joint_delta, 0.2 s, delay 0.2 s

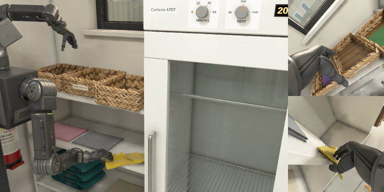R joints -17 11 -21 91 -84 -70 107, 389 -299 868, 46 -53 -71, 46 -54 71, 25, tips 13 20 105, 17 58 105, 3 57 105, -10 57 102, -23 59 92. L joints 161 5 -113 89 -54 75 -108, 406 -66 1473, 0 0 -100, -100 0 0, 81, tips 13 10 103, 18 -89 104, 3 -90 105, -11 -90 102, -24 -88 86. Torso joints 886. Camera -674 -1108 1685, 83 46 -32, 48 -88 -1

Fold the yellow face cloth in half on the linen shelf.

R497504504512505502491486t500507500i500492500m500493500r500494500l500494500
